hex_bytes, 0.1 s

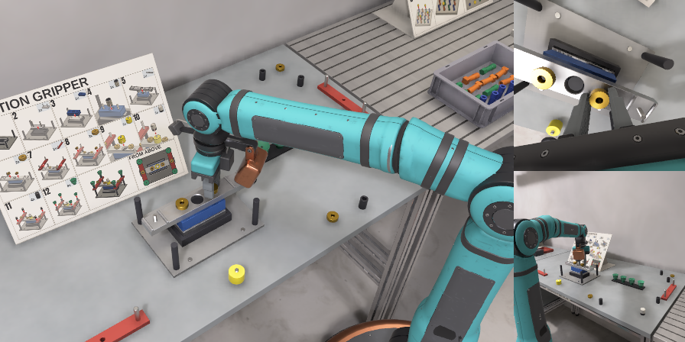R -57 927 853, 0 100 0, 29 0 96, 27. Base. Camera 1031, 3 72 70, 100 -4 0

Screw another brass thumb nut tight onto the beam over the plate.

800808802800800800AAB800800800
